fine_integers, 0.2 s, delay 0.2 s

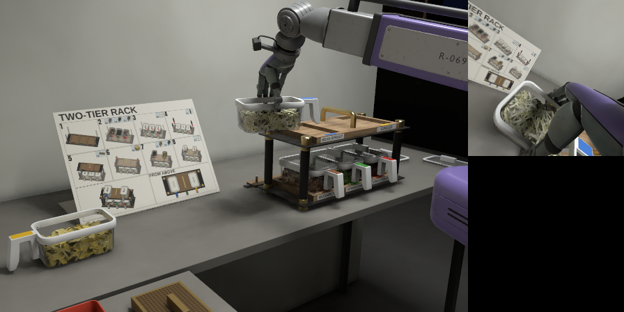R 614 338 1096, 0 0 -100, 100 8 0, 93, tips 15 -10 122, 21 106 118, 4 103 123, -12 106 119, -28 97 101. Base. Camera -477 664 1274, 94 -20 -27, -21 -98 0
61413,33777,109587,21314,23059,57,9310,1511,-951,12222,2128,10564,11819,450,10269,12301,-1188,10577,11926,-2849,9657,10063,0,0,0

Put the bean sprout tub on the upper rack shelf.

64236,29722,109628,24555,19436,4,8364,1313,3149,12122,2028,8465,12319,401,8749,12402,-1235,9880,12114,-2848,9662,10061,-6,-8,0
